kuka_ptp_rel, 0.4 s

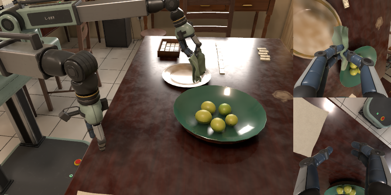R joints 17 95 135 0 -94 -143, 582 -328 128, 1 0 -100, -59 81 0, 46, tips 0 -33 145, 12 31 147, -12 31 147. L joints 6 94 277 8 -69 148, 848 218 158, 43 -8 -90, 81 -41 43, 0, tips 0 9 145, 12 -3 146, -12 -1 147. Torso joints 579. Camera 837 -791 629, -17 80 -58, 98 18 -5

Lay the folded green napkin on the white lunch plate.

L: PTP_REL {A1 1.49, A2 -0.90, A3 1.2, A4 1.74, A5 5.51, A6 -1.17}
